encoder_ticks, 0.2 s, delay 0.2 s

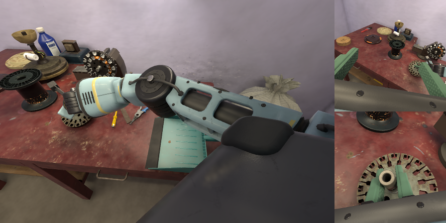R joints 113 -2 -118 39 53 -28 -136, 804 -17 80, 80 16 -58, 41 -84 34, 20. L joints 8 91 65 127 -96 56 24, 475 362 505, 93 -28 -26, -31 -94 -11, 110. Torso joints 382. Camera 185 -51 524, 53 -44 -73, -64 -77 0
3334,2022,707,2497,2649,1728,506,20,2138,3084,2782,3492,961,2682,2324,110,382

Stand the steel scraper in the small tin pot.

3342,2090,699,2624,2388,1733,793,0,2139,3085,2783,3492,962,2683,2325,110,382
